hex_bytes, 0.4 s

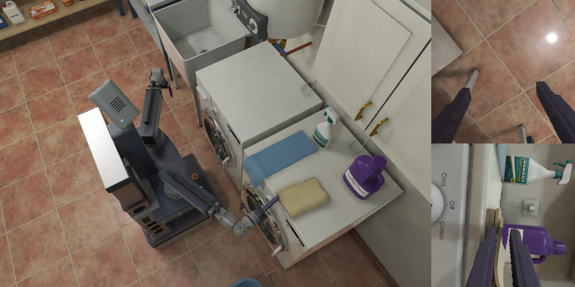R 227 1492 495, 77 3 63, 2 -100 2, 15. L -440 1723 1334, 0 100 0, -100 0 3, 80. Camera 2367, -4 88 48, 100 5 0

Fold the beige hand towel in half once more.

7FC809847800800800CEE800800800800800800000
